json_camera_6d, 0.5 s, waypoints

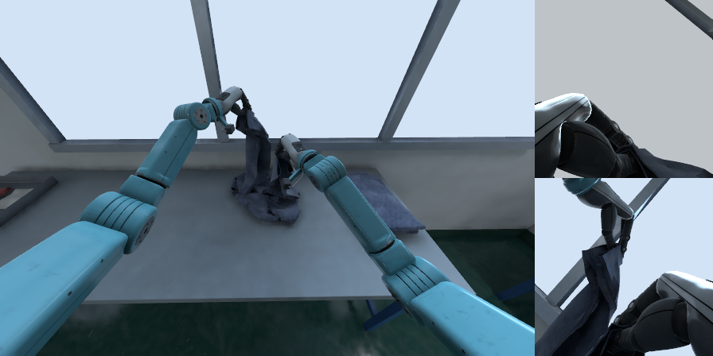R 41 -83 607, -32 13 94, -22 -97 6, 0, tips 14 40 126, 22 50 126, 6 51 127. L -71 -237 622, 40 7 92, -28 96 5, 0, tips 17 -40 125, 22 -53 126, 6 -47 126. Base. Head 0 40. Camera 657, 0 -77 -64
{"right": {"position": [0.041, -0.083, 0.607], "rotation": [-0.922, 0.192, -0.336, -0.223, -0.973, 0.056], "gripper": 0.000, "thumb": [0.014, 0.040, 0.126], "index": [0.022, 0.050, 0.126], "middle": [0.006, 0.051, 0.127]}, "left": {"position": [-0.071, -0.237, 0.622], "rotation": [0.875, 0.275, -0.399, -0.280, 0.959, 0.047], "gripper": 0.000, "thumb": [0.017, -0.040, 0.125], "index": [0.022, -0.053, 0.126], "middle": [0.006, -0.047, 0.126]}, "base": [0.000, 0.000, 0.000], "head": [0.000, 0.698]}

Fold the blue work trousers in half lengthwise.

{"right": {"position": [0.042, -0.083, 0.607], "rotation": [-0.922, 0.192, -0.335, -0.222, -0.973, 0.055], "gripper": 0.000, "thumb": [0.018, 0.077, 0.110], "index": [0.018, 0.028, 0.115], "middle": [0.005, 0.038, 0.119]}, "left": {"position": [-0.071, -0.237, 0.621], "rotation": [0.875, 0.276, -0.398, -0.280, 0.959, 0.048], "gripper": 0.000, "thumb": [0.019, -0.071, 0.110], "index": [0.018, -0.030, 0.115], "middle": [0.005, -0.037, 0.119]}, "base": [-0.090, -0.001, 0.003], "head": [0.000, 0.699]}
